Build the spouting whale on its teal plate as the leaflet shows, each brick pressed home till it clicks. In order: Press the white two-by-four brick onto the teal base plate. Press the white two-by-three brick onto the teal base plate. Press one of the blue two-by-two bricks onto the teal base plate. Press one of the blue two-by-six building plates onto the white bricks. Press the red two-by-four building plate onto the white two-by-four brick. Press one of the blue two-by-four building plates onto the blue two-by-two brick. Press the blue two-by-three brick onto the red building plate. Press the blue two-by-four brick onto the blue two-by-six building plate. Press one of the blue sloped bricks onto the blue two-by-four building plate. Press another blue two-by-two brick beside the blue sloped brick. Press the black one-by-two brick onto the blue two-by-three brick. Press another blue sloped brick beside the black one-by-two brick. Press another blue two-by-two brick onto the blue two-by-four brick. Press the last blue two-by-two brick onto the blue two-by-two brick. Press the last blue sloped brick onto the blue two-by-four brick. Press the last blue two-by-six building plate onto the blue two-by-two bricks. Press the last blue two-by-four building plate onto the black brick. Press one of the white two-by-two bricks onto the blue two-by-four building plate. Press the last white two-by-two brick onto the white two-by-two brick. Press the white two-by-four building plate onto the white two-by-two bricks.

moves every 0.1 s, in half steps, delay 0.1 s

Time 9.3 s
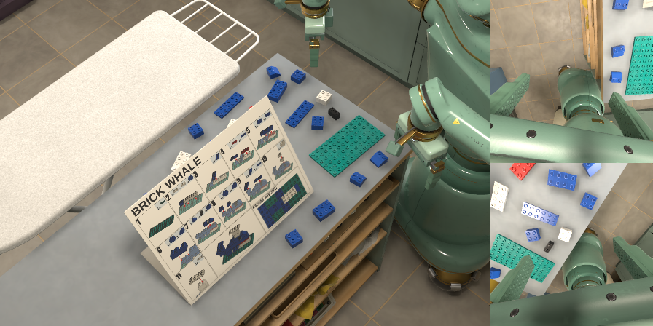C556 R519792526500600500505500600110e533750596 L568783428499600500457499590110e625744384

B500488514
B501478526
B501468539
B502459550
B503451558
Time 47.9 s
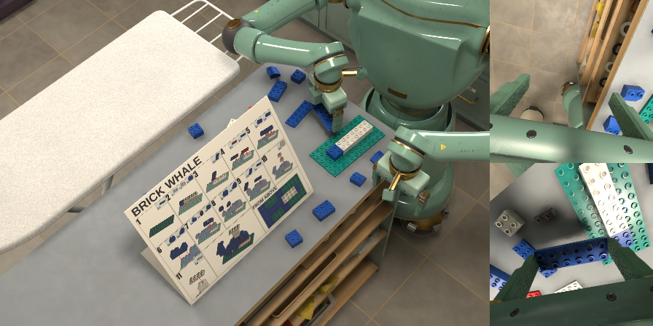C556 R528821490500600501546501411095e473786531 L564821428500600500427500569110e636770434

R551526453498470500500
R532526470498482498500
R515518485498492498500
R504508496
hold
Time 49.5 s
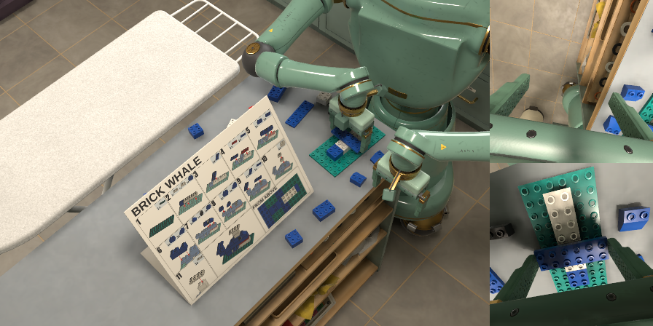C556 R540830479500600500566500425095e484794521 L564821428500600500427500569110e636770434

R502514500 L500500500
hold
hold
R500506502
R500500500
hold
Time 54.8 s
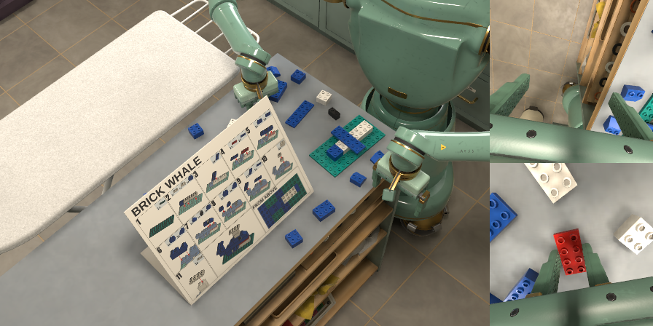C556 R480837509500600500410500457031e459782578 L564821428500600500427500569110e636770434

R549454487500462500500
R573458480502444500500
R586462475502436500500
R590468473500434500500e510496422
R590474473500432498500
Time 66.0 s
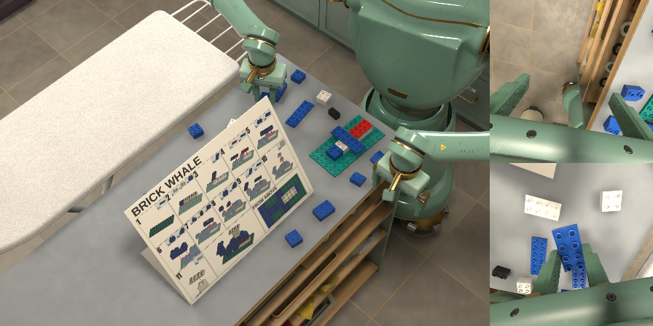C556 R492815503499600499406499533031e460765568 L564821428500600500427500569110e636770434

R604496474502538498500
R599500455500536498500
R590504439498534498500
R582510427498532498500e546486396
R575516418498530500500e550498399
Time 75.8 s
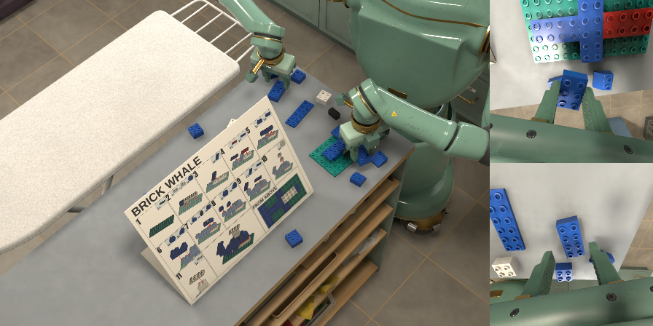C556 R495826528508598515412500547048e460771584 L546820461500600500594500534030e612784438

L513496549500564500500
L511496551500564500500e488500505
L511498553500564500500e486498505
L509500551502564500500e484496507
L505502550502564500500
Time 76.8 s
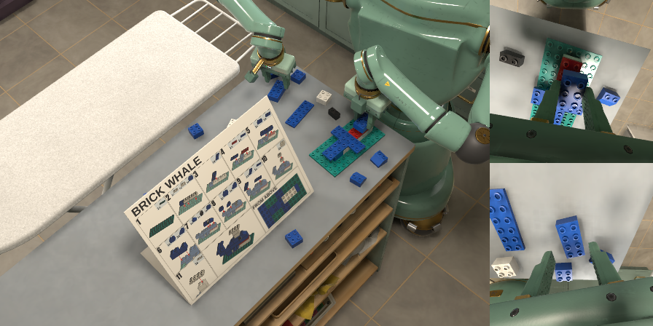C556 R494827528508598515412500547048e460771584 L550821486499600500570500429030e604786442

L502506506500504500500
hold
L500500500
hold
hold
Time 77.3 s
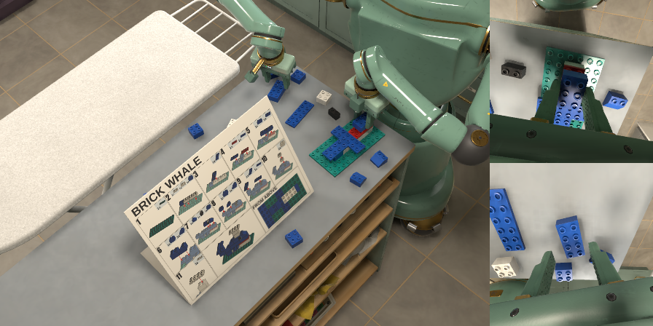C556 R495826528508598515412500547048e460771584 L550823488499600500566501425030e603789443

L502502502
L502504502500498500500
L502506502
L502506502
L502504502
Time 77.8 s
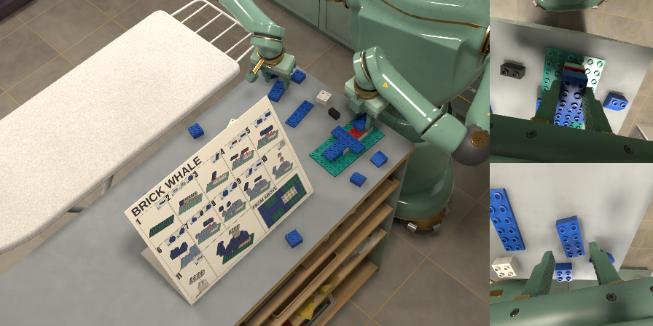C556 R495827528508598515412500547048e460771584 L550824488500600500566501425030e603790443

L502502500
L502504500
L502506502
L500508502
L500512502
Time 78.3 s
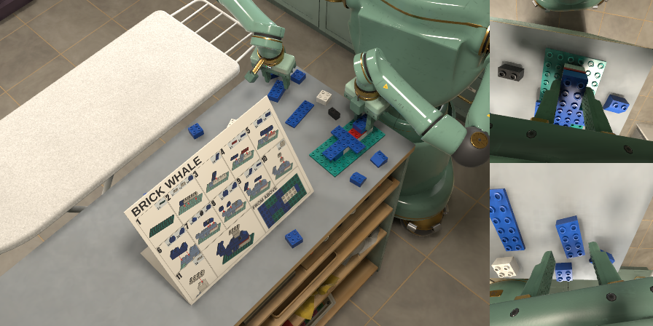C556 R495826528508598515412500547048e460771584 L550826488499600500566501425030e603791443

L500514500
L500516500
L500514500
hold
hold
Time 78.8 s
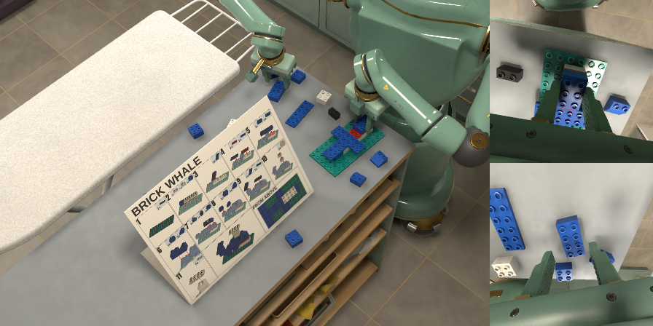C556 R495826528508598515412500547048e460771584 L550826488499600500566501425030e603792443

L502506500
L502500500
hold
L502500502500500500518
hold
hold
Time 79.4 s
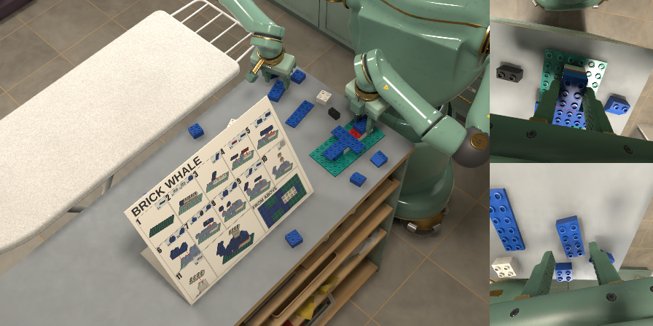C556 R495826528508598515412500547048e460771584 L551826489499600500566501425047e603791443

L500498500
hold
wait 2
R498518500 L502478500
R498536500 L504456496
R498536502500498500500 L515444483e515454489
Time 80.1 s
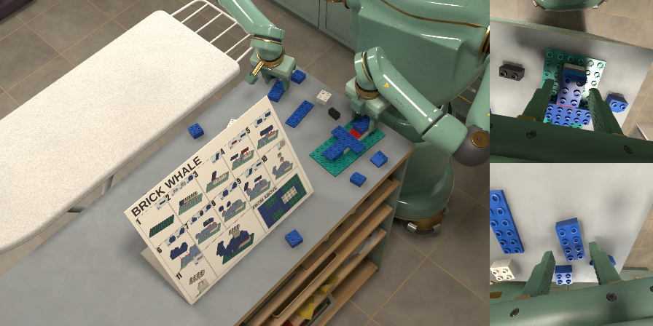C556 R494830527508598516412500547048e459773584 L551822488499600500566501425048e603787442

R500528500 L530442468
R502516500 L547454447e566450470
R502506500500500500460 L560472431500500498500
R500500500500500500460 L566488424
R500500500500500500460 L568500424e601494478
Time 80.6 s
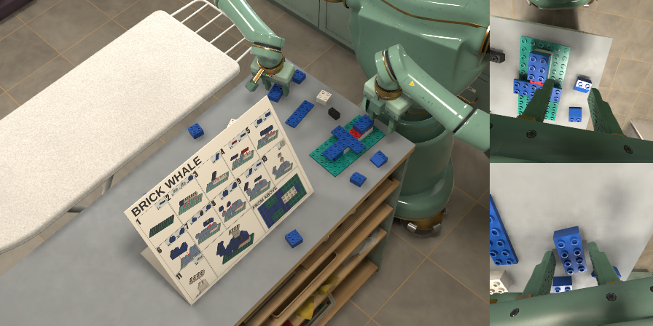C556 R494835527508598516411500546032e459775584 L562812475499600500566501425048e617778436

R502500502500500500490 L568510424500500498500
R502500502500500500490 L566516426
R500500500498500500490 L562524431
L554528439
L539530456
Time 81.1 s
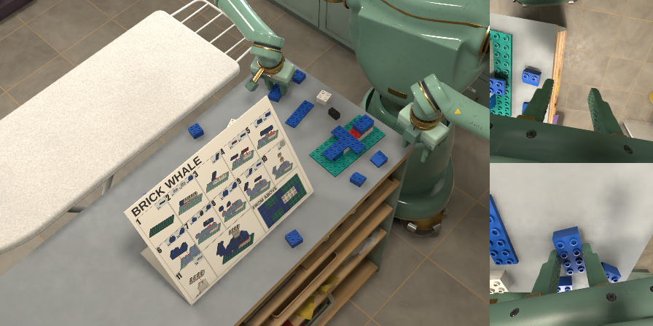C556 R494835527508598515411500546030e459775584 L579816456499600501566501425048e643781433

L526528473
L513518489
hold
hold
hold
R506480494500502500500
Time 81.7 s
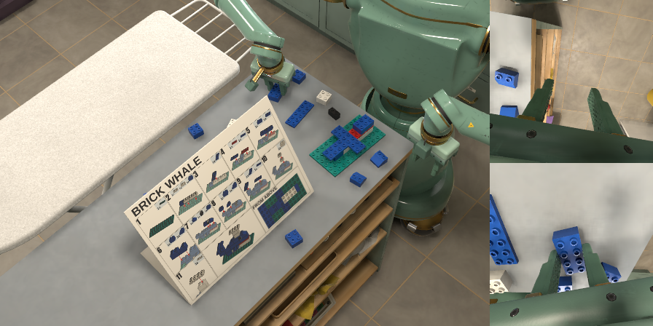C556 R494835527508598515411500546030e459775584 L584821450500600500566500425048e651786434

R515460485500504500500
R534448466500508502500
R551444445502512500500
R564446431502516500500
R568454428500518500500
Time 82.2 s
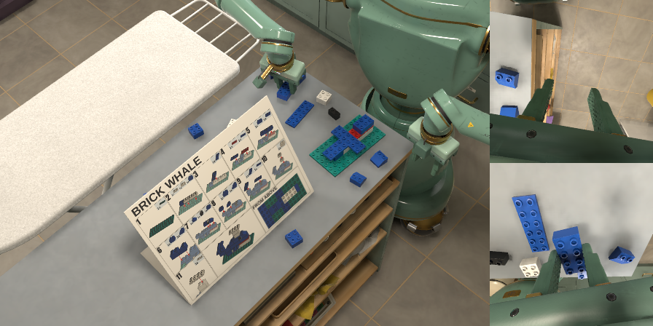C556 R503823518509598515415500553030e459768573 L584821451500600500566500425048e651786434

R570460426498516500500
R573466422498516498500
R573472420500518498500
R573478420500520500500
R575488418498520500500
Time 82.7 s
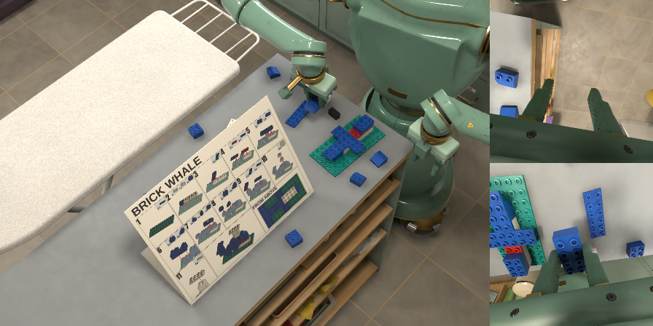C556 R522813497511598515425499566030e468757546 L584821450500600500566500425048e651786434

R575504420498518498500
R564526431498514498500
R547546449496512500500
R526552471
R509546490
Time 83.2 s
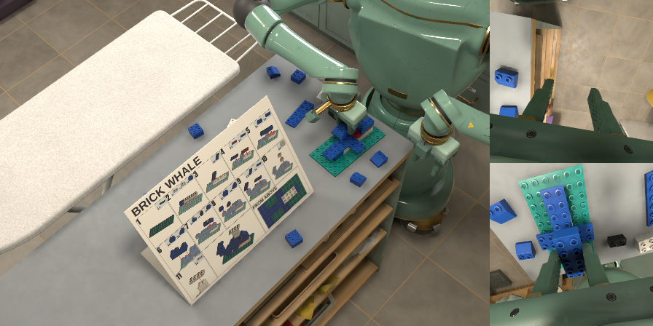C556 R539820479513598512435499576030e483757524 L584821450500600500566500425048e651786434

R500530498
R498514500e494520500
Re496508502
hold
hold
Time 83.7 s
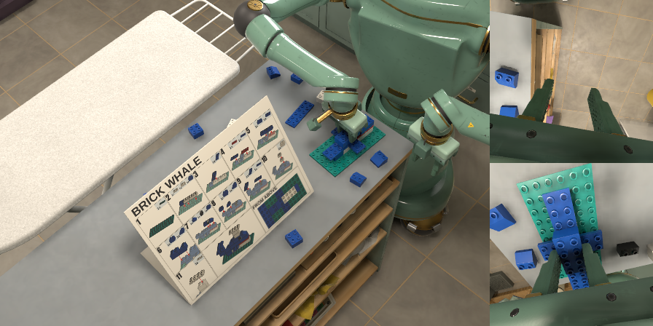C556 R538825478513598512435500576030e482761523 L584821450500600500566500425048e651786434

R502498502500502500500
R504500502
R504500504
R504500504
R504500502
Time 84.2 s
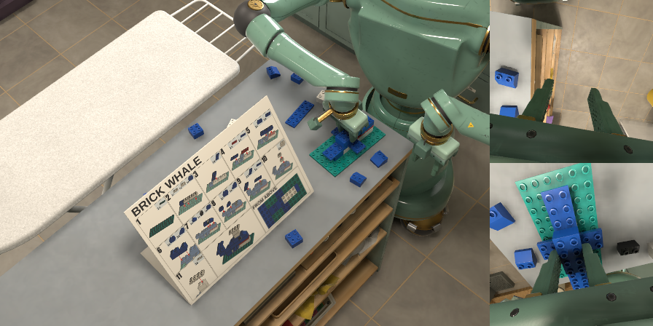C556 R539825479513598512435500576030e482761523 L584821450500600500566500425048e651786434

R504502502
R502504502
R500506502
R500510502
R500512502
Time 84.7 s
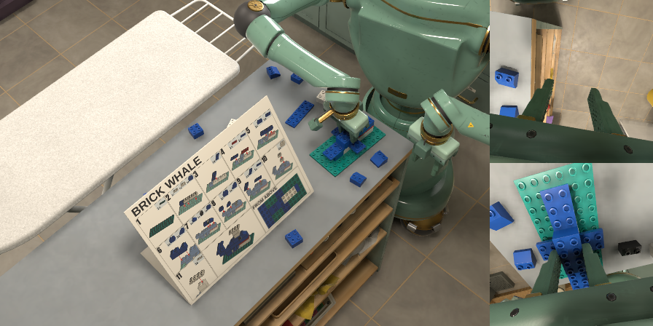C556 R539826479514598511435500576030e482761523 L584821450500600500566500425048e651786434

R500518502502500500500
R500522502
hold
hold
R500508502
R500500502
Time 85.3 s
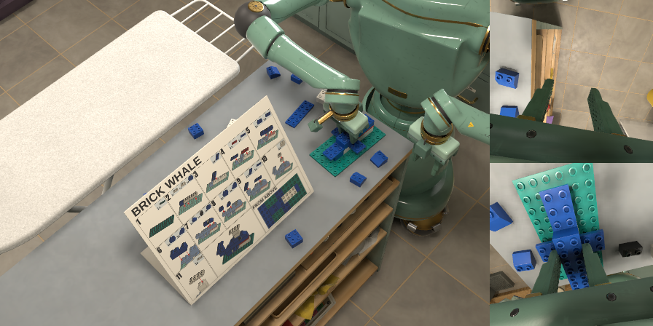C556 R539827479514598512435500576030e482762523 L584821451500600500566500425048e651786434

hold
R500500502500500500518
hold
hold
hold
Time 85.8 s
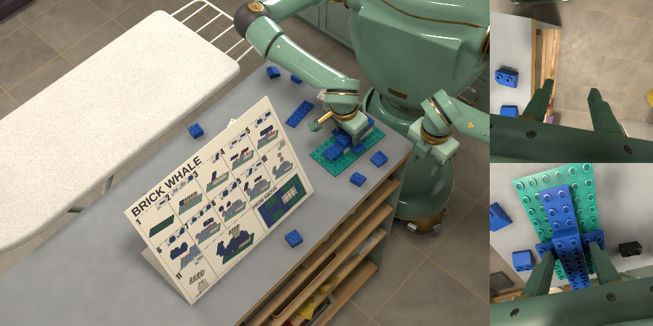C556 R539827479514598512435500576048e482762523 L584821450500600500566500425048e651786434

R502498500
hold
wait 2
R500476502 L481500513500502500494
R496454504 L458500526500504500500
R475446511500502502500 L438500539500508500500
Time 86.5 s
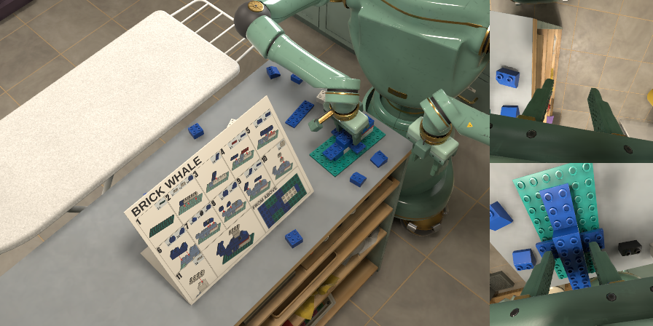C556 R540825479514598512435500576048e482761523 L582821451500600500566500425046e650786434

R453446521498502502500 L423502546500510500500e406506501
R432456536498502502500 L419508548500510500500
R417470545498502504500e450490577 L423514546500510500500
R411484551498504504500e449502583 L446520535500508502500
R409492555498504504500e453508587 L467522522
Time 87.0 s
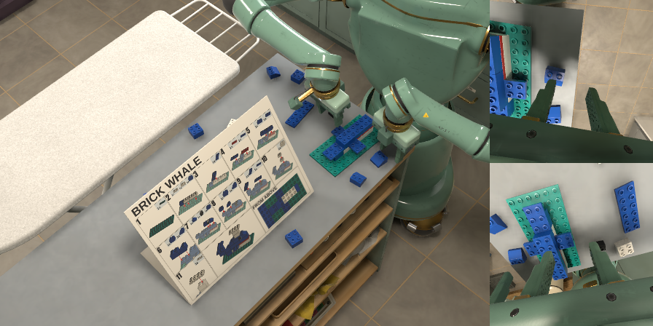C556 R525813486512599510437500577048e474754537 L563822463501600500559500420042e626787435

R411496557498502506500e457516590 L485514511
R409500557498502506500e465516588
R409506553498504504500
R405508551498504504500
R403510545498502506500
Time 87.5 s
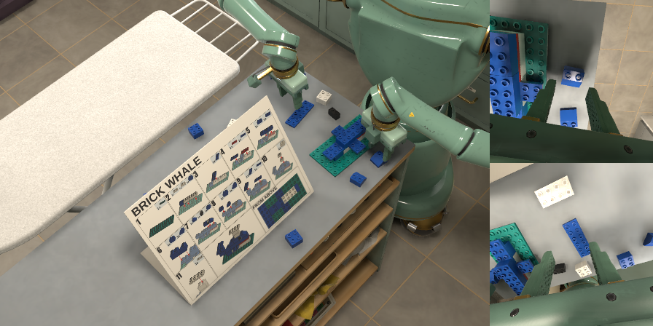C556 R500812501509599506440501580048e463758562 L558826465500600500558500419042e621791436

R400512538498502506500
R398516528498504506500
R395518516498504506500
R394520502498504506500
R396522490498504506500
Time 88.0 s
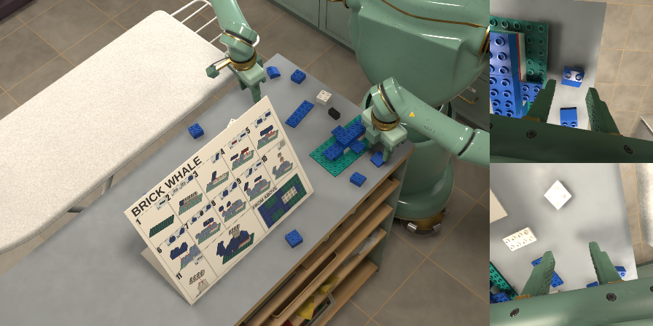C556 R473816509505600503442501581048e460765579 L558826465500600500558500419042e622791436

R399522476498502506500
R402524464498502506500
R412526457498502506500
R422528454498502506500
R444526463498502504500
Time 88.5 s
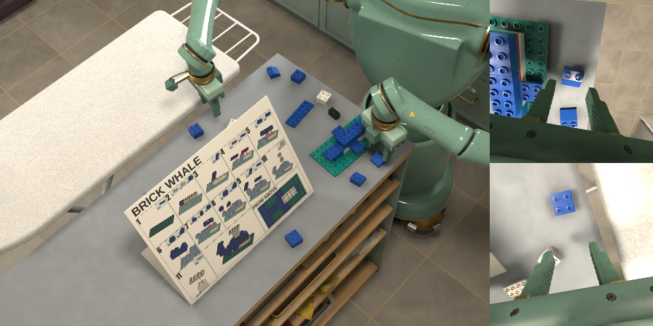C556 R447822503502600501444500583048e459769573 L558826465500600500558500419042e622791436

R465524474498502504500
R483514487
hold
hold
R500500500
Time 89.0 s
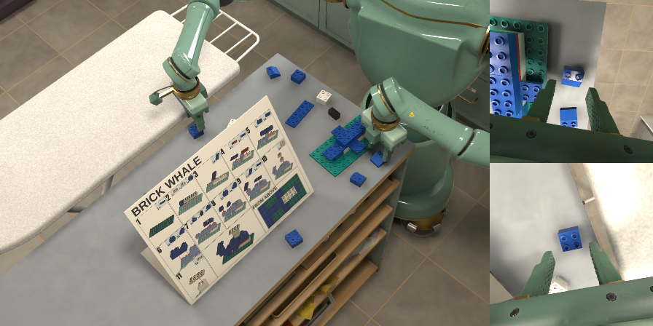C556 R438827497500600500445500584048e460772565 L558826465500600500558500419042e622791436

L502504500
L502520504
L504534506500496500500
L504536504
L502530502
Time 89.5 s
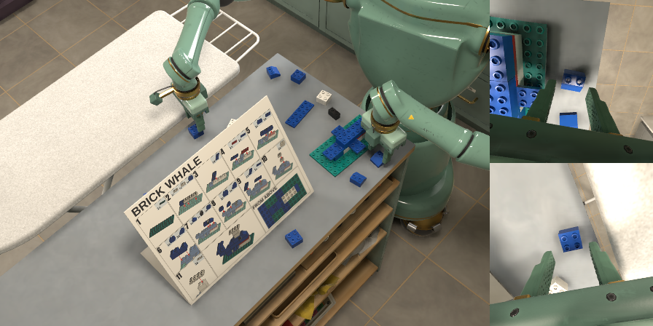C556 R438827497500600500445500584048e460772565 L558830466500600500559500419042e622794437

L502518502
hold
hold
L500500500500500500460
L500500500500500500460
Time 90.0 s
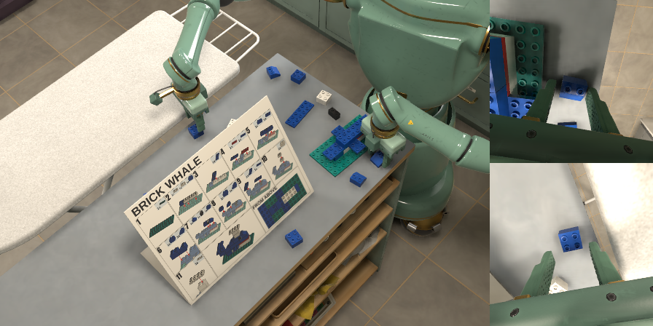C556 R438827497500600500445500584048e460772565 L559834466500600500560500420042e623798437

L500498502500500500466
L502498502
hold
hold
hold
L500476500
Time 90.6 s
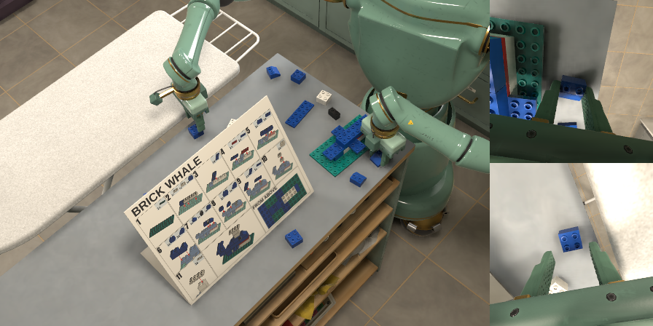C556 R438827497500600500445500584048e460772565 L559834466500600500560500420030e623798437

L498452500
L488426501
L474412505500498500500e464426500
L447416509500494500500e443428511
L425432514500492500500e427440524
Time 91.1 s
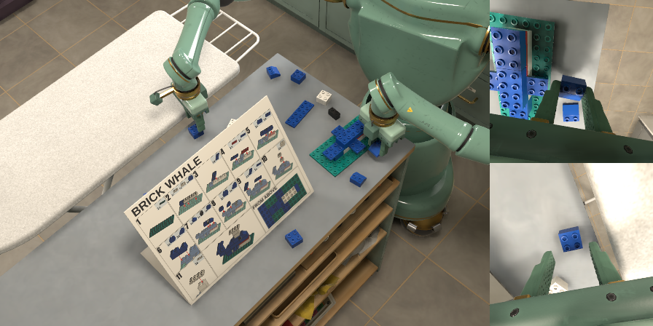C556 R438827497500600500445500584048e460772565 L556820466500600500560500420030e619785436

L409462515498492500500e416466535
L407494515498492502500
L423532514500494502500
L447558509500496502500
L474560505
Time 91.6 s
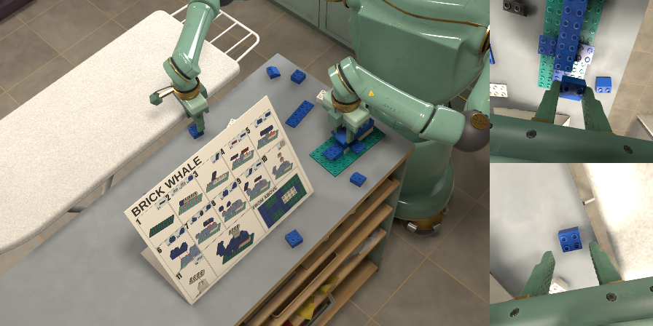C556 R438827497500600500445500584048e460772565 L532815470501600501566500425030e597781446

L492550504
L500530502
L502512500
L502504500
hold
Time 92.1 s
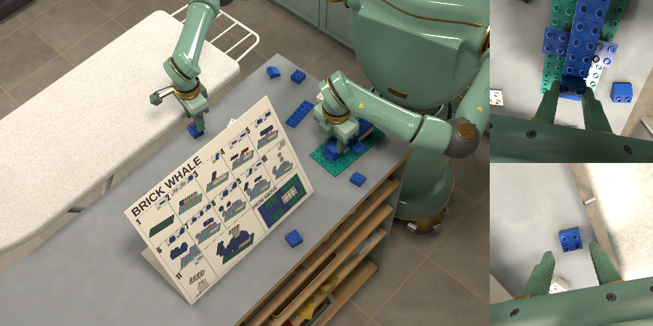C556 R438827497500600500445500584048e460772565 L530824470500600500566500425030e596787447

hold
hold
L502500502500498500500
L504500504
hold
L504500504
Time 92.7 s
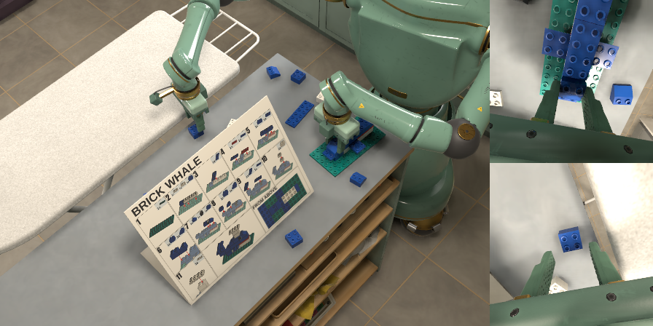C556 R438827497500600500445500584048e460772565 L531825471500600500567500426030e596787447

hold
L504502504
L502504502
L502506500
L500508500
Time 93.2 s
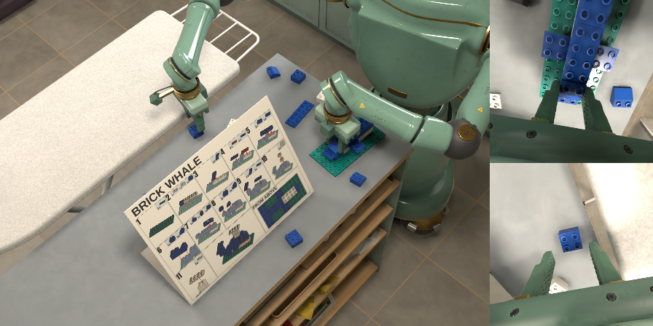C556 R438827497500600500445500584048e460772565 L531825471500600500567500426030e597788446

L500510502
L500514500
L500516500
hold
hold
L500504500
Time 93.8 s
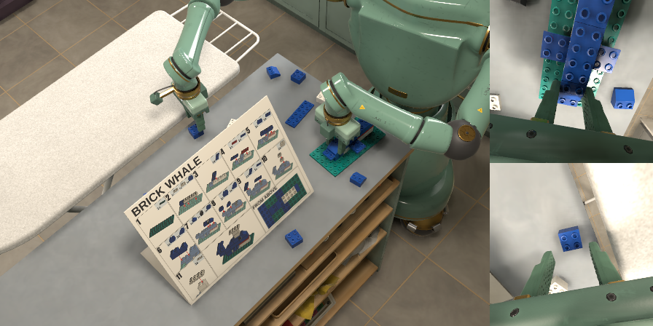C556 R438827497500600500445500584048e460772565 L531827471500600500567500425030e597789447

L500500500
L502498500
L502498500500500500518
hold
hold
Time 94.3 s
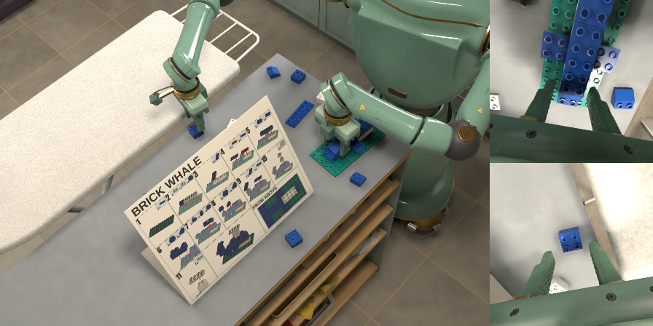C556 R438827497500600500445500584048e460772565 L531826471500600501567500426048e597789446

hold
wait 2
R502518500 L502476502
R500538500500498500500 L504454502
R500540500 L522440501e511456487
R500530500 L546440503
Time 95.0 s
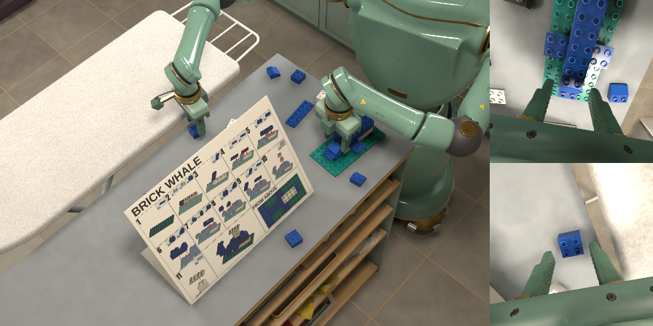C556 R438832497500600500444500583048e460773565 L532820471500600500567500425048e597785446

R502516500 L574452506
R502504502500500500460 L594468507
R502500502500500500460 L604488508
R500500500500500500460 L608500508
R500500500500500500490 L608510508
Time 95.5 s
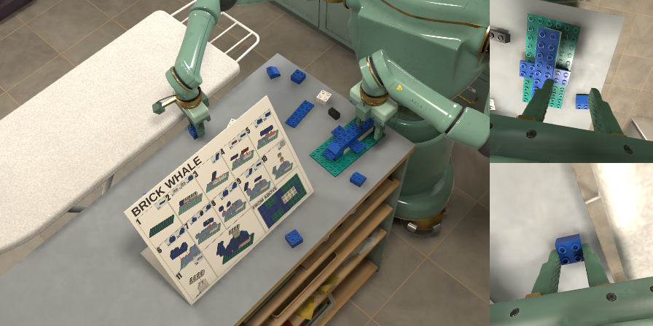C556 R438835497500600500444500583030e460776565 L554811473499600500567501425048e612775438

R502500500500500500490 L602518508e583516481
R502500502500500500490 L598526510
L588530509
L564532508
R500500500 L540530504
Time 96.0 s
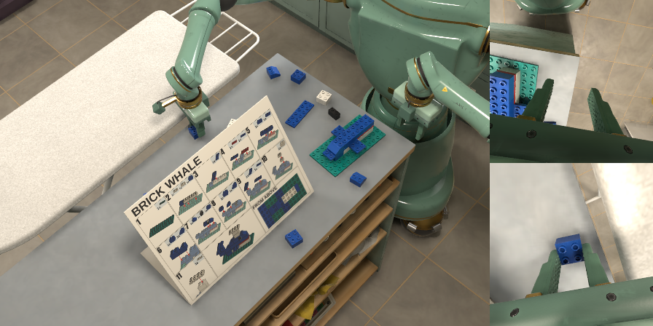C556 R438835497500600500444500583030e460776565 L579817475499600500567501426048e634779433

L518518503
hold
hold
hold
R510484507
R523468513
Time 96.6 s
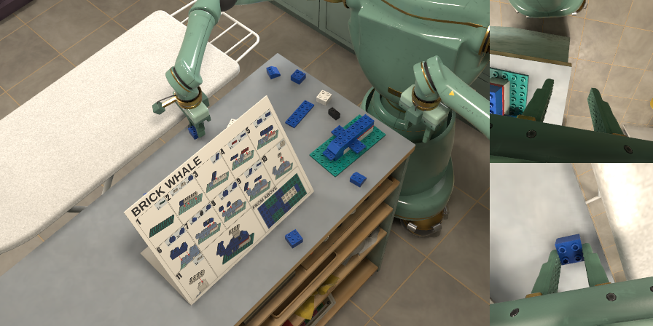C556 R438835497500600500444500583030e460775566 L582821475500600500567500426048e639782433

R547460527
R570460538500498500500
R586462543500496500500
R594464541
R598468534502498498500
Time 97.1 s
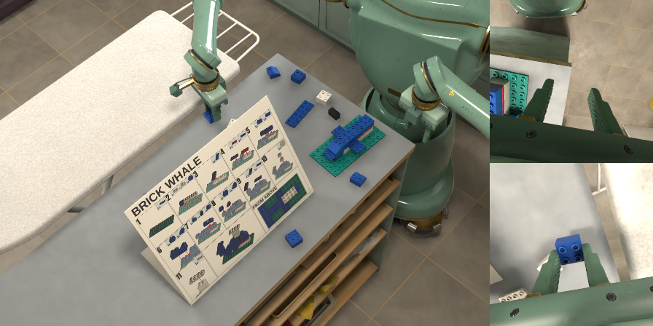C556 R452826504499600499443500582030e459771576 L582821475500600500567500425048e639782433

R599470526502496498500
R603472516502496498500
R604472508502496498500 L502498500
R605474494502496498500
R601476480502496498500
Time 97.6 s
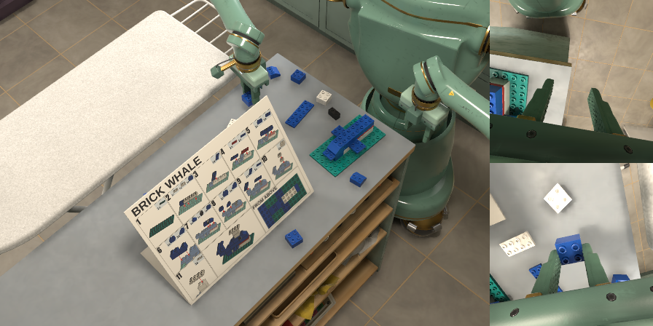C556 R479818509499600499441500581030e460766579 L583821475500600500567500426048e639782433

R598480463500496498500
R593482451500496498500
R588486439500496498500
R580488428500496498500
R571494420498496498500
